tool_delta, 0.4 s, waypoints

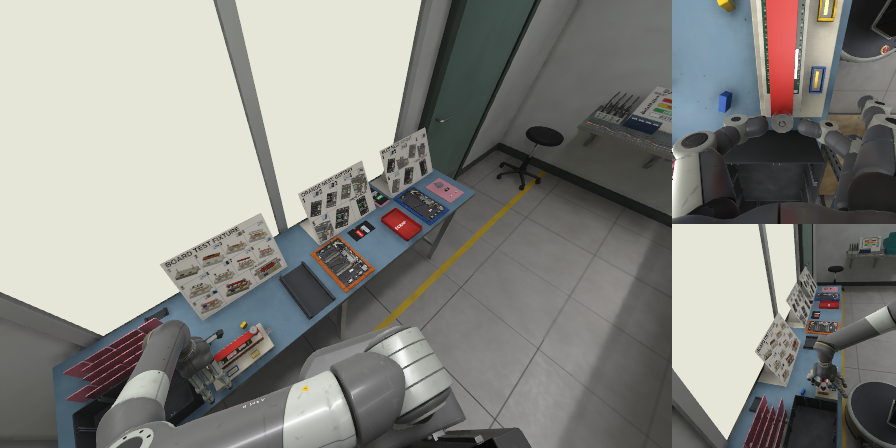R -442 973 191, 1 100 0, 61 -1 -79, 35, tips 0 -32 158, 30 103 172, 0 27 160, -30 105 172. Base. Camera 1063, 0 76 65, 100 0 0

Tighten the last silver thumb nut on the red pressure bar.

R500500500500500500504t500500500i500520486m500504500r500519486 B500500500
